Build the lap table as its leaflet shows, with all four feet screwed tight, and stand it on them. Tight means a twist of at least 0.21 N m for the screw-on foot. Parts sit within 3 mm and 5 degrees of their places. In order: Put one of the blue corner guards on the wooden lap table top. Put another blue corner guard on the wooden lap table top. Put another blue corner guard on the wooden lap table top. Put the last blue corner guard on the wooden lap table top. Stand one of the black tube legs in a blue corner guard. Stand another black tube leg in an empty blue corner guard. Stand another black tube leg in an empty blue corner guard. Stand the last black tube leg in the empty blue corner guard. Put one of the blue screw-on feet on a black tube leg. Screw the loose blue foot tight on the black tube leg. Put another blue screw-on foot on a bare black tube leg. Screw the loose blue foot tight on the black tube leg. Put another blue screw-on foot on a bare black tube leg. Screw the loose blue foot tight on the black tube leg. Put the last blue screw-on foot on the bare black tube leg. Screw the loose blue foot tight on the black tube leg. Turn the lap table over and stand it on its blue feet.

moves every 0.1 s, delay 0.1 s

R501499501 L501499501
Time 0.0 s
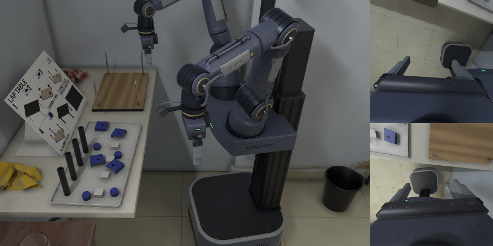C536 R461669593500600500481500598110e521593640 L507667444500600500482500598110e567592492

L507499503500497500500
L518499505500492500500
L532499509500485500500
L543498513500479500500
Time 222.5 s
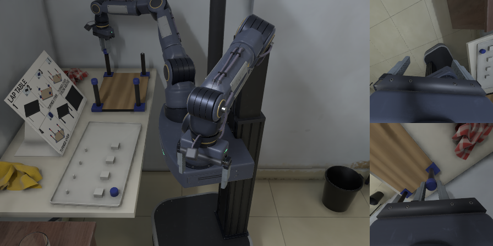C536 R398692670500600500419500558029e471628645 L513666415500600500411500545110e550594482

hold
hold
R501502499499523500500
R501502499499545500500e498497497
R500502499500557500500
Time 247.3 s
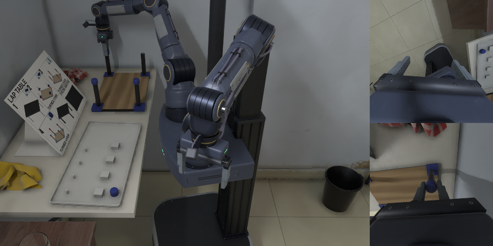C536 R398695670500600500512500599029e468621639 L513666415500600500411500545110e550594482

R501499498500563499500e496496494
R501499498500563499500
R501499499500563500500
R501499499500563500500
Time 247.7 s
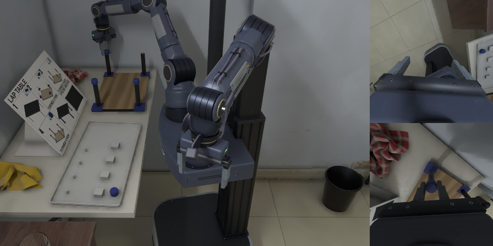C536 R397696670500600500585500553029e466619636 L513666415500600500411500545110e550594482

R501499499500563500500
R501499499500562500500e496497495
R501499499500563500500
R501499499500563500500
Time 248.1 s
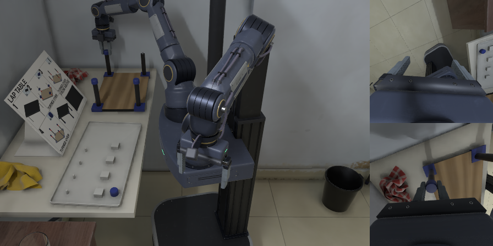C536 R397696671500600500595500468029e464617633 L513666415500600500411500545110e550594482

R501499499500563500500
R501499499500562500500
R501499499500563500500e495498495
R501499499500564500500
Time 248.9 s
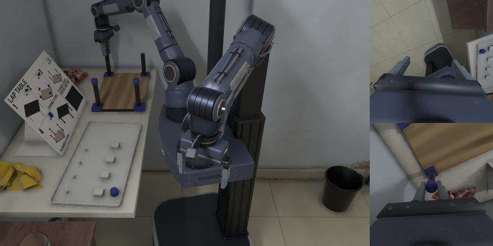C536 R398696671500600500461500408029e459614628 L513666415500600500411500545110e550594482

hold
hold
hold
hold
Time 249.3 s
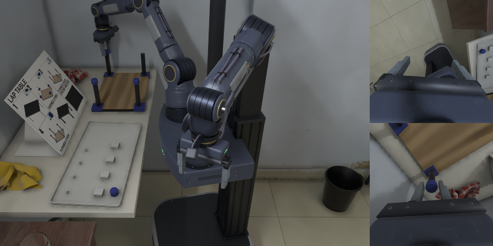C536 R398696671500600500454500411037e459614627 L513666415500600500411500545110e550594482

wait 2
R500499499500475500500
R500499499500450500500e506503508
R501499499500438500500
R502499500500438500500
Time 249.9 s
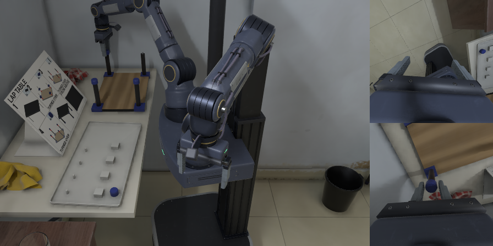C536 R397696671500600500487500401037e460615628 L513666415500600500411500545110e550594482

R501499499500436500500
R500500499500438500500
R501500499499438500500e506505509
R501499500500438500500
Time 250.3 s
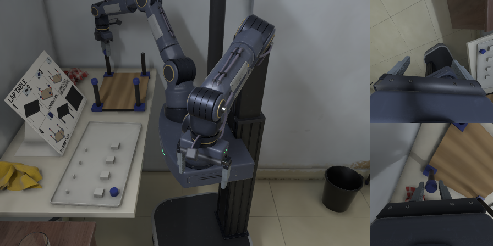C536 R397696671500600500569500427037e462616631 L513666415500600500411500545110e550594482

R501498500500438500500
R501499499500437500500
R501499499500436500500e506506509
R501499499500437500500
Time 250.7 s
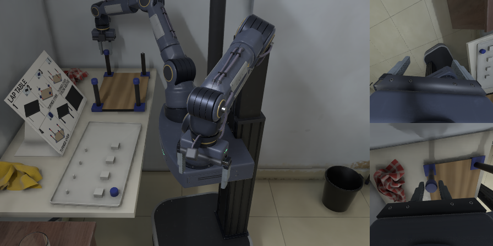C536 R397696670500600500600500507037e464617634 L513666415500600500411500545110e550594482

R501499499500437500500
R500499500500437500500
R500499499500437500500e505507509
R501499500500437500500
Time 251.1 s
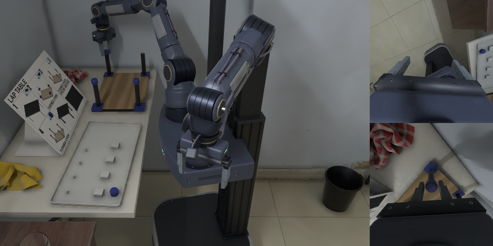C536 R397696670500600500557500582037e466619637 L513666415500600500411500545110e550594482

R501500499500438500500
R500500499500437500500
R500500499500436500500
R501499500500440500500e505508508
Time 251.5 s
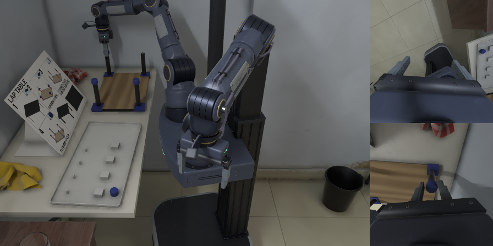C536 R398696670500600500472500596037e468622640 L513666415500600500411500545110e550594482

R501499500500454500500
R501499500500471501484
R500499499500486501500
R501499499
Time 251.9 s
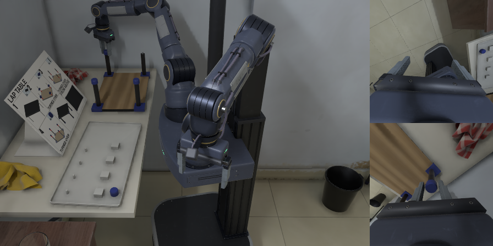C536 R398696670500600500419500558037e469625642 L513666415500600500411500545110e550594482

hold
hold
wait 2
R501499499500525500500
R501499499500550500500
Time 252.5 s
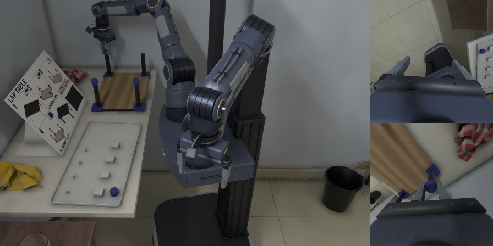C536 R398696670499600500418500557029e469624642 L513666415500600500411500545110e550594482

R501499499500562499500e496495494
R501499499500562499500
R501499499500564500500
R501499499500562500500
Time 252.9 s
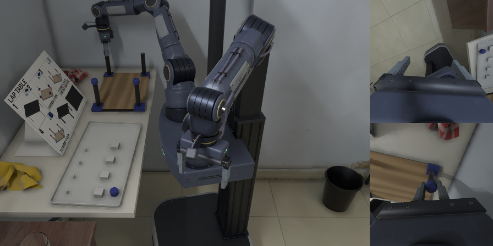C536 R398696670500600500479500598029e468622640 L513666415500600500411500545110e550594482

R501499499500562500500
R500499499500562500500e496497495
R500499499500562500500
R501499499500562500500
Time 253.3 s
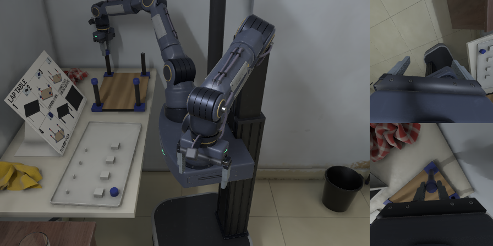C536 R397696670500600500563500577029e466619637 L513666415500600500411500545110e550594482

R501499499499563500500
R501499499499562500500
R501499499500563500500e496497495
R501499499500563500500
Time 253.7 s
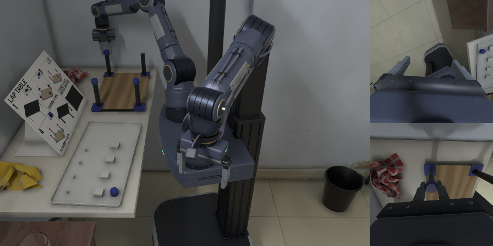C536 R397696670500600500600500500029e464617634 L513666415500600500411500545110e550594482

R501499500500563500500
R501499500500563500500
R501499500500564500500
R501500499500565500500e496497494
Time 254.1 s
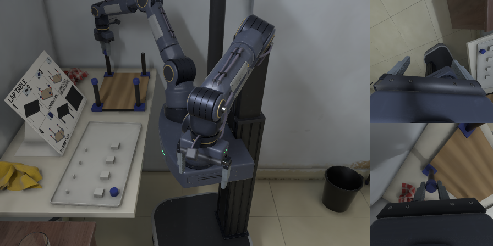C536 R397696671500600499564499423030e462616631 L513666415500600500411500545110e550594482

R501500499500565500500
R501500499500562500500
R501499499500547500500
R501499498500530500500
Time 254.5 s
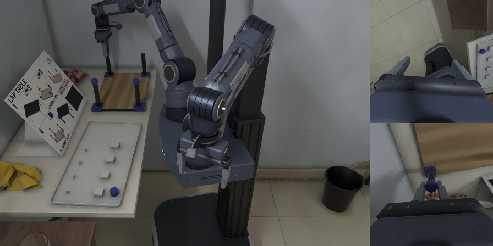C536 R398696671500600499481499402030e460615628 L513666415500600500411500545110e550594482

R501499498500515500500
hold
hold
R500499498500501500514
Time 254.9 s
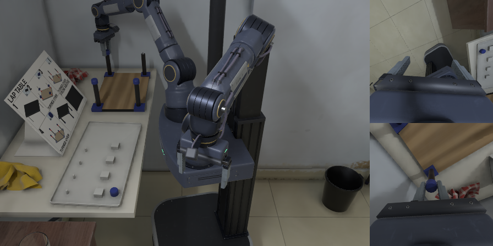C536 R398696671500600500455500411029e459614627 L513666415500600500411500545110e550594482

R500499498500501500511
hold
hold
hold
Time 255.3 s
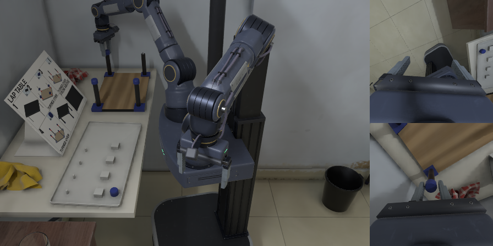C536 R398696671500600500454500411043e459614627 L513666415500600500411500545110e550594482

hold
hold
hold
R502486496500498500500
R503474489500495500500
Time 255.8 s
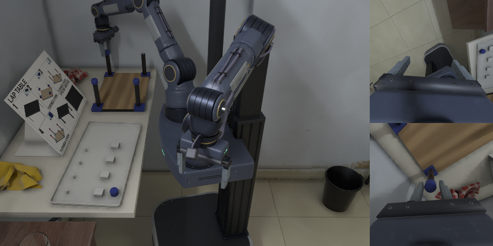C536 R398696670500600500454500411040e459614627 L513666415500600500411500545110e550594482

R507475471500488500500
R512486452500480500500e524476484
R516493440500474500500e528475482
R517495435500472500500e527476481
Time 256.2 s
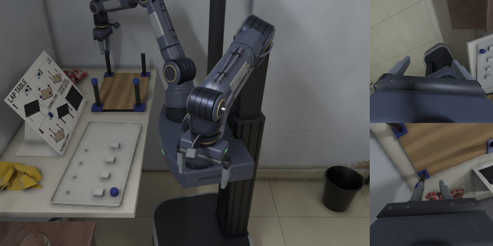C536 R400688657500600500474500404040e465607622 L513666415500600500411500545110e550594482

R516497435500472500500
R515498434499472499500
R515497437499473499500
R514496434499472500500
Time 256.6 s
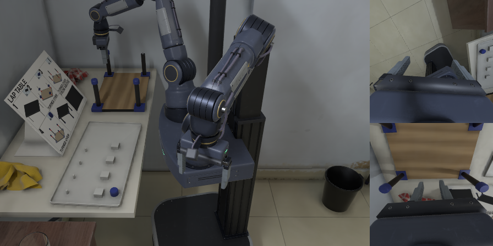C536 R405687630500600500513500401040e474598614 L513666415500600500411500545110e550594482

R516496435500472500500
R518496436500472500500
R518496434499472500500
R518496433499472500500
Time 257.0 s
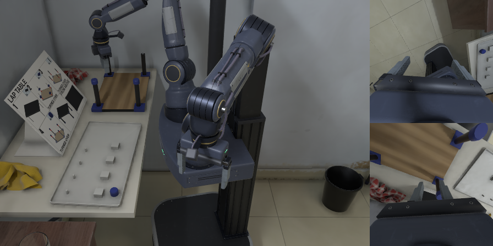C536 R411685603500600500551501414040e481594608 L513666415500600500411500545110e550594482

R517498436500472499500
R517499436500472499500
R516499437499473499500
R516499436499473500500e478505499
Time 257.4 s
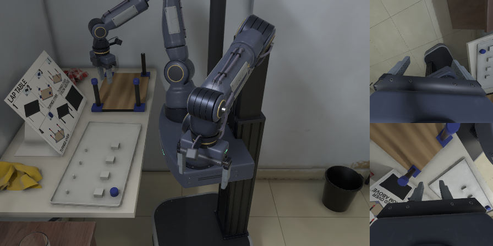C536 R416685575500600501581500441040e481594607 L513666415500600500411500545110e550594482

R515501436499473500500e468508497
R515504433499472500500
R515507434499472500500
R517510433499472500500
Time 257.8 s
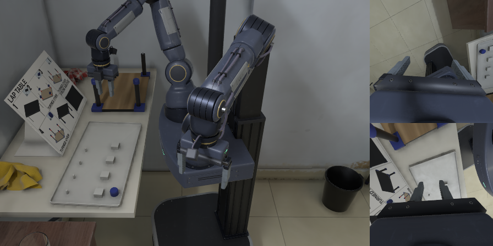C536 R421686549500600500597500477040e469596606 L513666415500600500411500545110e550594482

R516514435500473500500
R515518437500474500500e450521460
R515521437499474500500e454524455
R516522439499474500500e462524450
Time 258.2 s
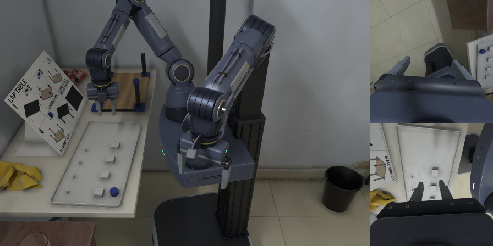C536 R426692521500600501599500516040e448603593 L513667414500600500411500545110e550594482

R517522441499474500500e471524446
R517522440499474500500e477526444
R516521442499474500500e483527445
R515521442499473500500e488529443
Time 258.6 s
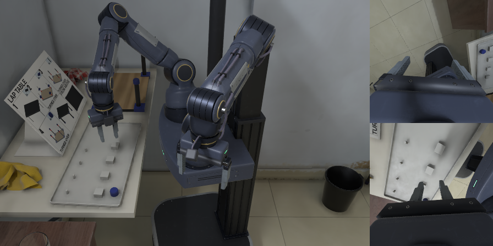C536 R432701496500600501586500551040e434613572 L513667414500600500411500545110e550594482

R515521442499474500500e494530444
R516523440499474500500e500534441
R514522443499475500500e505533445
R511521449499478501500e508531452
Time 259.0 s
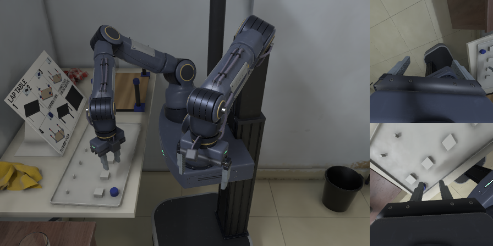C536 R438711471501600501561499579040e430626548 L513667414500600500411500545110e550594482

R507521466499485501500
R503521483499492500500
R499513495
hold
